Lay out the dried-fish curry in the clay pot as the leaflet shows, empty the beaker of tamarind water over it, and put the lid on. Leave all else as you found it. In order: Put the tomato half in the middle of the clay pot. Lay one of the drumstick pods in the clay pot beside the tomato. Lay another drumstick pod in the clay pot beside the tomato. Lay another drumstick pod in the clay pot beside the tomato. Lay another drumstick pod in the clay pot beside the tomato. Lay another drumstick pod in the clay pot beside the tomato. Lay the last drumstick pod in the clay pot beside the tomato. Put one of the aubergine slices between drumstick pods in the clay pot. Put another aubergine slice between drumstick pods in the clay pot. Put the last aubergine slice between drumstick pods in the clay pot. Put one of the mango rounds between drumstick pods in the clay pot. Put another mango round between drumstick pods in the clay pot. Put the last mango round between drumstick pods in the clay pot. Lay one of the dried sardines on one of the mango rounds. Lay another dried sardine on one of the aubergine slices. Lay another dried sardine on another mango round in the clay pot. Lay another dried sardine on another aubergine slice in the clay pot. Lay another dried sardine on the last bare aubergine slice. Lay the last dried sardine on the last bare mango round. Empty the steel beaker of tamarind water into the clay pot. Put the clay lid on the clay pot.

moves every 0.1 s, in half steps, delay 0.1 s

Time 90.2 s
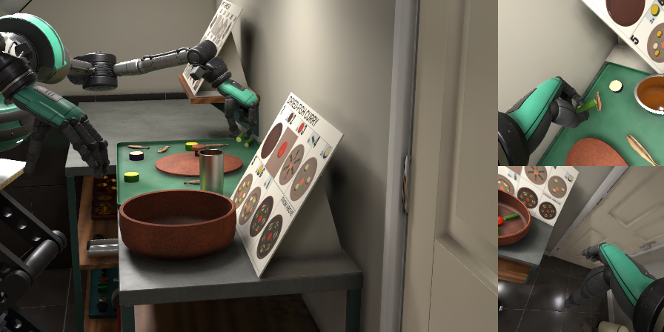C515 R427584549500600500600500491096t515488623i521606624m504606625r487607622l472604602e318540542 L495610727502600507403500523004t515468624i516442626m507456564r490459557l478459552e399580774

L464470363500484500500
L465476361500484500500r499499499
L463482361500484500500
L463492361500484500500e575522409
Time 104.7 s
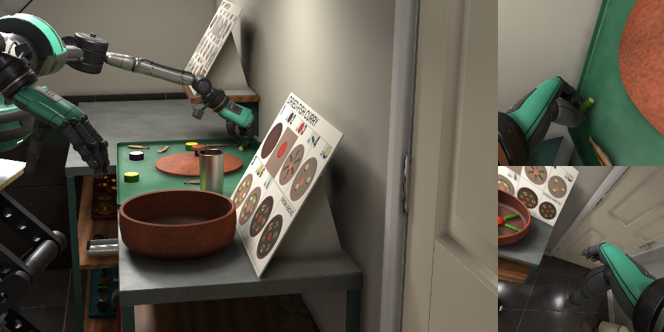C515 R427584550500600500600500491096t515488623i521606624m504606625r487607622l472604602e318540542 L494638816513590542404500529003t515465624i515440626m506456565r490459557l479460552e390568780

L491450453500498500500t501496498i501506498m500499500r500498500l500499500
L487448434500496500500t501495498m500500501r500499501l500499501
L484448412500494500500t501494498m500500502l500500502
L480448398500494500500t501492498i501507498
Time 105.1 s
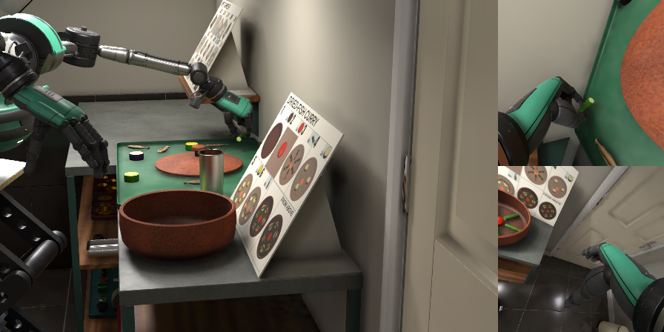C515 R427584549500600500600500491096t515488623i521606624m504606625r487607622l472604602e318540542 L492627805512590542404500527004t515467624i516440626m506456564r490458557l478459552e382563782

L479446383499492502500t501491498i501508498
L476444373499490502500t501490497i502509497m500500499r500499499l500499499
L476446367500490500500t501489497i502511497
L474452364500490500500t501489496i502513496m500500498r500499498l500499498
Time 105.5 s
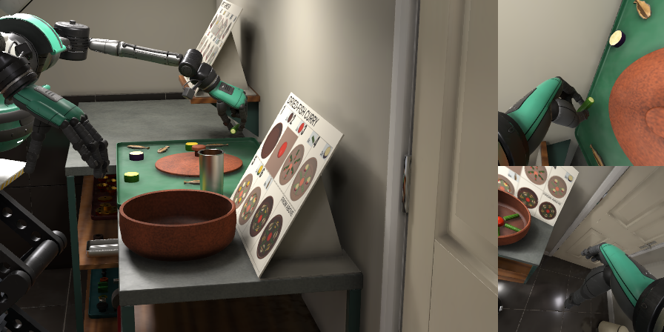C515 R427584549500600500600500491096t515488623i521606624m504606625r487607622l472604602e318540542 L489617784510590543403500523003t516466624i516439626m506456565r490458558l478459553e379560783

L475456363499488502500i501512496
L474460360499488502500
L474464360499488502500e563512488
L474468358501488503500
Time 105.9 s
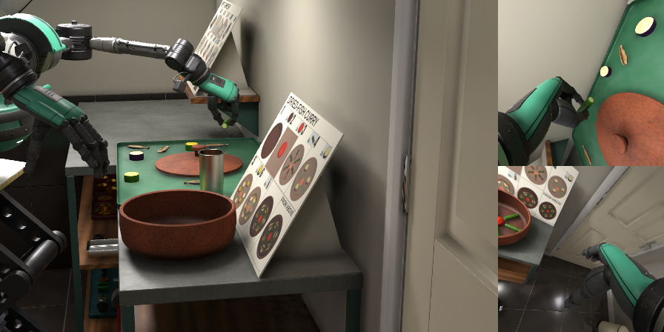C515 R427584549500600500600500491096t515488623i521606624m504606625r487607622l472604602e318540542 L484608756507590543401501515003t516466624i515440626m506455563r490457556l478458551e383561782

L474470358501488503500
L473478356501488503500
L473484356499488502500
L473488356499488502500e618514420
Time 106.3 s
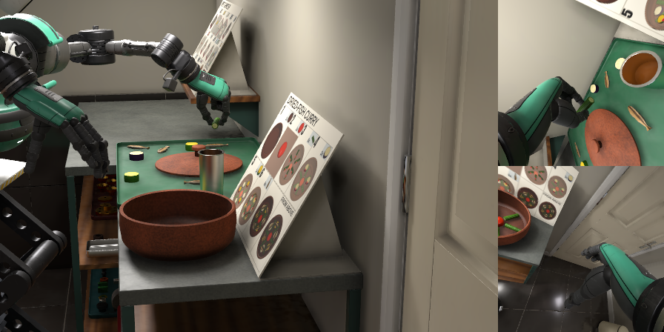C515 R427584549500600500600500491096t515488623i521606624m504606625r487607622l472604602e318540542 L478603728503590544400501506003t516466624i516440626m506456563r490457556l478458551e400564776

L473492356502488501500e617510405
L473496356502488501500e611498390
L473504356500488500500e599476382
L473508356500490500500e584448370
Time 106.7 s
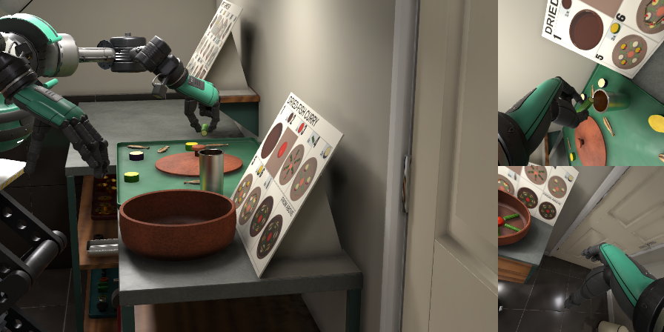C515 R427584550500600500600500491096t515488623i521606624m504606625r487607622l472604602e318540542 L473601698499590544400501498003t516466624i516440626m506456563r490457556l478458551e424566758

L474512358502490501500e569434365
L472516359502490501500e552430355
L472526359499490502500e533436347
L475528363498492499500e513436344
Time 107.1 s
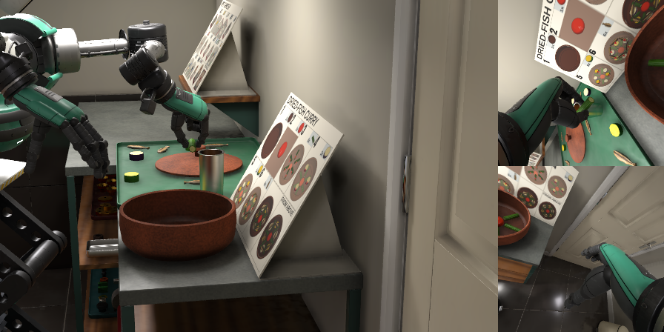C515 R427584549500600500600500491096t515488623i521606624m504606625r487607622l472604602e318540542 L467604669496589544401500490003t516466624i516440626m506456563r490457556l478458551e438555730

L477538374498492499500e498454351
L479546389498494499500e492492375
L485550421498496499500e495532416
L490550454498498499500e500554456
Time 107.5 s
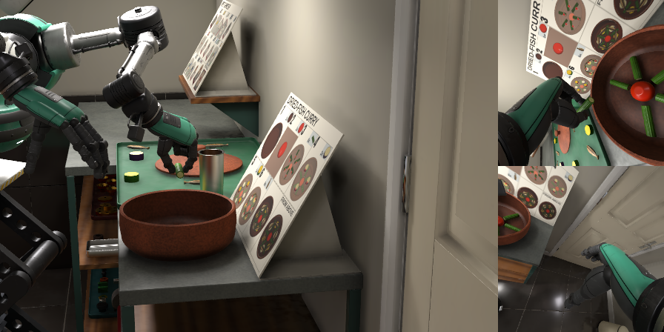C515 R427584549500600500600500491096t515488623i521606624m504606625r487607622l472604602e318540542 L463611643493590544401500484003t516466624i516440626m506456563r490457556l478458551e439546700

L496532482
Lt500492498i501508498m500499500
Lt501495499i501505499m500500501r500500501l501501501
Lm500500502r500501502l501501502
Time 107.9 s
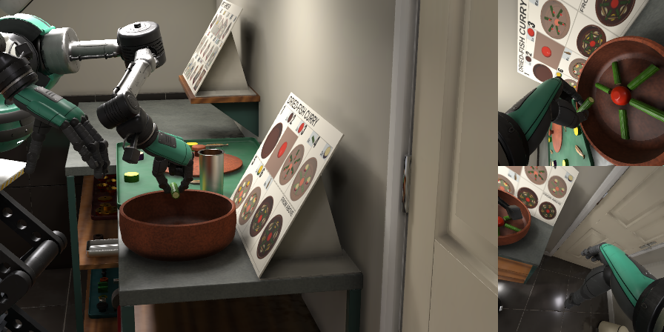C515 R427584550500600500600500491096t515488623i521606624m504606625r487607622l472604602e318540542 L462618637493590544402500483003t516466624i515440626m506455563r490457556l478458551e439553694

Lm500501503
Lr500501502l501501502
hold
hold
L500520506
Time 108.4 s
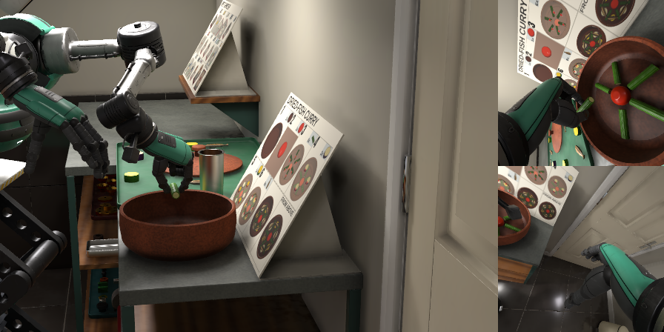C515 R427584549500600500600500491096t515488623i521606624m504606625r487607622l472604602e318540542 L462618637493590543401500483004t516466624i516439626m506456566r490458559l479460553e439553694

L501542511
L500560513
L500564513
L501562509
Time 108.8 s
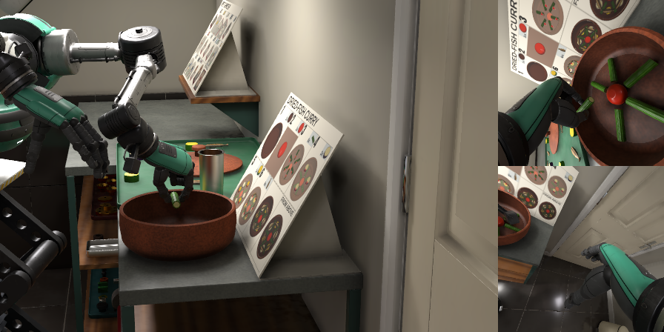C515 R427584549500600500600500491096t515488623i521606624m504606625r487607622l472604602e318540542 L462627639493590543401500483004t516466624i516439626m506456566r490458559l479460554e440559695

L501552504
L500538500e499534497
L498528499t500496499i500504499m500500501e499534504
L497518501t500499500i500502500m500500501
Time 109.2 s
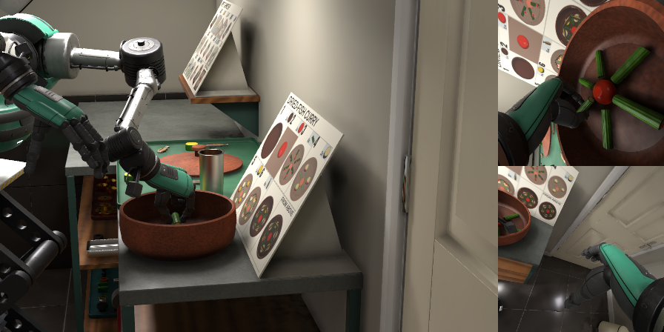C515 R427584549500600500600500491096t515488623i521606624m504606625r487607622l472604602e318540542 L462637640493590544401500483004t516466624i516439626m506456566r490458559l479460554e439566695

L500508500t500501500i500499500m500500499
L500502500t500501500i500499500m500500499
Lt500502500i500497500
Lt500503500i500497500
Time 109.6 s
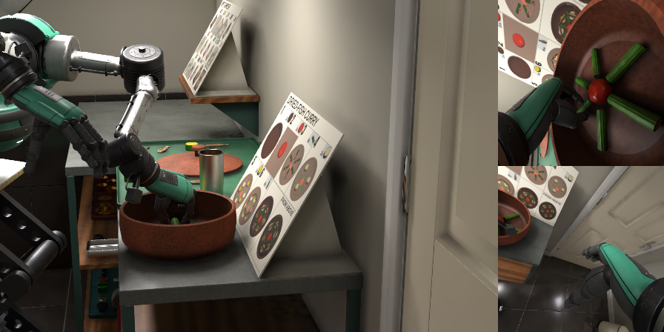C515 R427584549500600500600500491096t515488623i521606624m504606625r487607622l472604602e318540542 L462638640493590544401501483005t516467624i515439626m506456566r490458559l479460554e439567695

Lt501505500i500494500m500500502r500500501l500500501
Lt500506500m500501503r500502503l500500502
Lt500506500i499494499m500502504r500502503
L500496500t500505500m500502504r500502503l500500502
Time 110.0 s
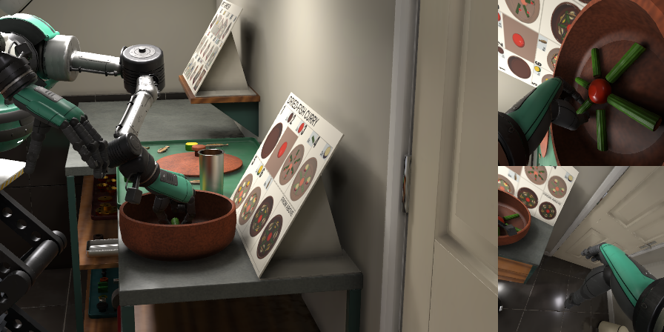C515 R427584549500600500600500491096t515488623i521606624m504606625r487607622l472604602e318540542 L462639640493590544401501483011t515471624i516435626m507456567r490459560l479460555e439567695

L500486500m500501503r500500502
L500470500t500499500i500501500m500498504r500499504l500501504
L501454503t500492499i501506499m500498502r500499502l501501502
L504442508498502499500t500494499i501505499
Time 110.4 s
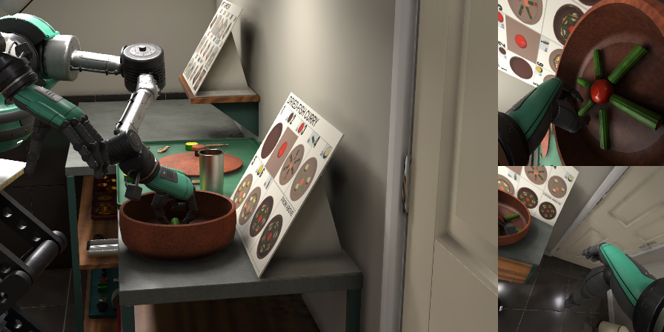C515 R427584549500600500600500491096t515488623i521606624m504606625r487607622l472604602e318540542 L462636640493590543401500483016t515475624i515431625m507458572r490460564l478460557e440566695

L509432518496504499500t500504500i500496500
L520426534494508498500t500515501i500486501m500500501r500500501l500500501e507452555
L534424556492514497500t500517501i499485501e504448586
L548430577490520499500e497450613
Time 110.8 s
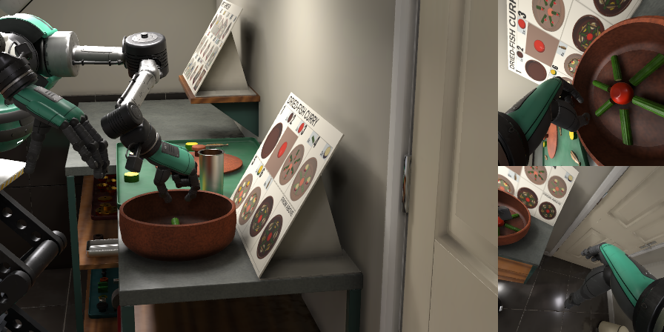C515 R427584549500600500600500491096t515488623i521606624m504606625r487607622l472604602e318540542 L464623643495591541401501486018t515476624i515429625m507457573r490460565l479461559e441558703

L558438596486524497500t500505500e485458638
L565446607482526496500
L568452612480530497500i500499500
L569458614480532497500
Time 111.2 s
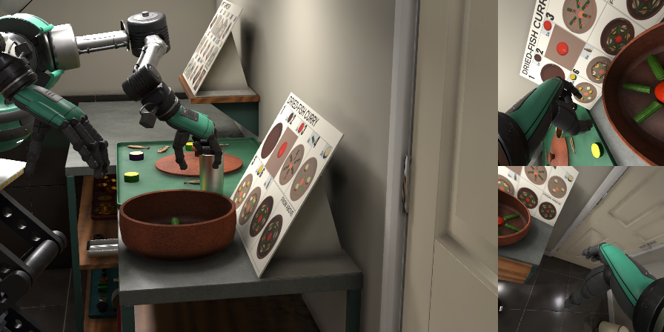C515 R427584549500600501600500491096t515488623i521606624m504606625r487607622l472604602e318540542 L475610661504595532400503502034t515487624i515420625m507457574r490460566l479461559e438550729

L572466617480532497500e421510640
L573476620479532499500e414516621
L575484621478532501500e416518598
L575498621478530501500
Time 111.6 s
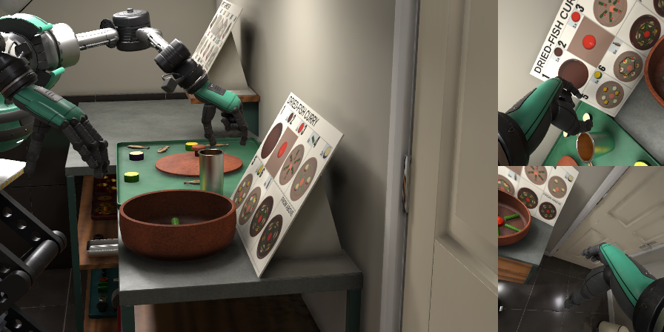C515 R427584550500600501600500491096t515488623i521606624m504606625r487607622l472604602e318540542 L490603684511598517403507524035t515487624i515419625m507457574r490460566l479461559e423551758

L576512619478528501500
L566540603482526502500
L550568576484522503500
L531586546488518504500
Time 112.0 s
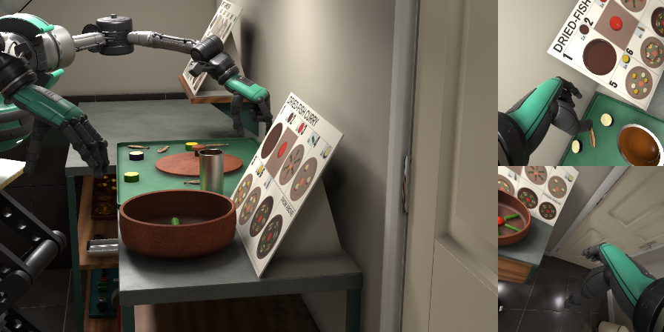C515 R427584550500600500600500491096t515488623i521606624m504606625r487607622l472604602e318540542 L504605707512599502410511542035t515487624i515419625m507457574r490460566l479461559e411556769

L514580522491512501500
L504552506496508501500
L498524499
hold
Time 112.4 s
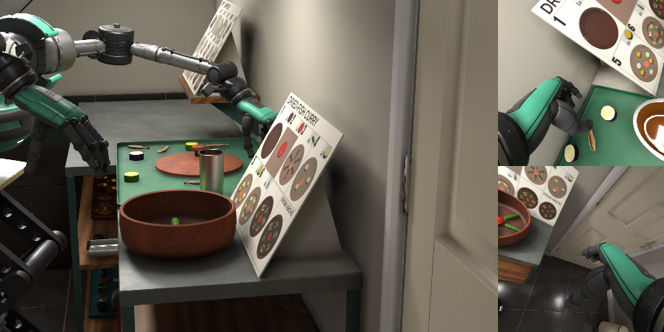C515 R427584550500600500600500491096t515488623i521606624m504606625r487607622l472604602e318540542 L509620713510599494414512550035t515487624i515419625m507457574r490460566l479461559e411562769

hold
L500500500
hold
hold
L491516490e500496500
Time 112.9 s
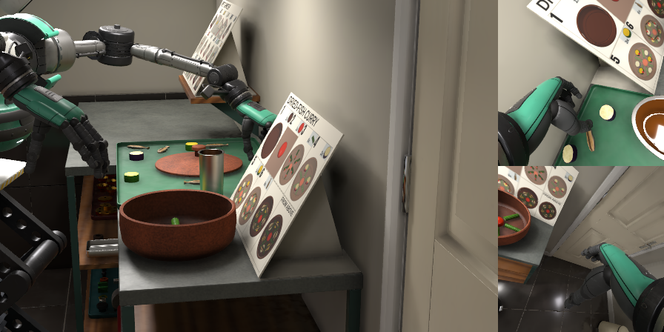C515 R427584549500600500600500491096t515488623i521606624m504606625r487607622l472604602e318540542 L509621713510599494414512550035t515487624i515419625m507457574r490460566l479461559e411562769

L483532482
L477548475
L478554478498500499500
L484554484
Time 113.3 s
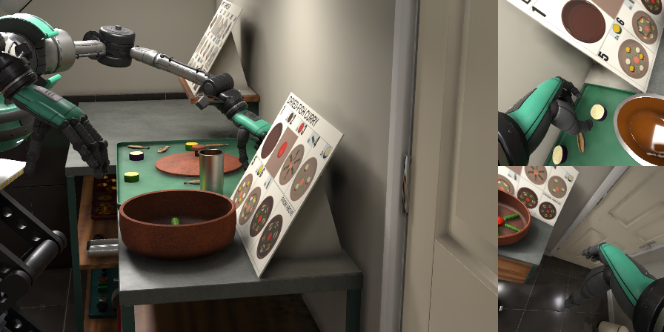C515 R427584549500600500600500491096t515488623i521606624m504606625r487607622l472604602e318540542 L505628709510599494414512550035t515487624i515419625m507457574r490460566l479461559e411563769

L491548490t500497500i500503500
L495536496t500495500i500505500
L498526499t500495500i500505500
L500514500t500496500i500505500
